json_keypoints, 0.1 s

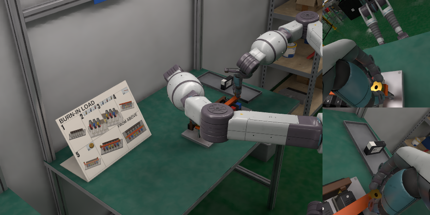R 595 -352 108, 2 1 -100, 26 -96 -1, 17, tips 21 38 153, 34 75 155, 9 75 154. L 710 -31 110, 0 -2 -100, 99 13 0, 17, tips 22 -38 152, 34 -75 154, 8 -76 154. Base. Camera 289 1453 1176, 32 -78 -54, -93 -36 -3
{"right": {"points": [592.6, -354.1, 228.4, 590.1, -334.5, 108.6, 599.9, -370.2, 108.3], "thumb": [20.8, 37.7, 153.3], "index": [33.8, 74.8, 154.5], "middle": [8.9, 75.5, 153.6]}, "left": {"points": [710.0, -28.9, 229.6, 728.7, -29.1, 109.6, 692.3, -33.6, 109.6], "thumb": [22.1, -38.5, 152.5], "index": [33.7, -75.3, 153.5], "middle": [8.5, -75.8, 154.2]}, "base": [0.0, 0.0, 0.000]}

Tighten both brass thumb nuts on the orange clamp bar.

{"right": {"points": [595.3, -354.3, 228.7, 596.2, -342.1, 108.7, 594.0, -365.9, 108.6], "thumb": [21.8, 40.0, 152.8], "index": [32.7, 74.3, 154.5], "middle": [9.4, 74.9, 153.6]}, "left": {"points": [709.7, -32.7, 230.7, 721.2, -35.9, 110.8, 698.8, -29.8, 110.7], "thumb": [21.5, -40.0, 152.0], "index": [33.7, -74.9, 153.6], "middle": [8.5, -75.4, 153.7]}, "base": [-0.1, -0.2, 0.000]}
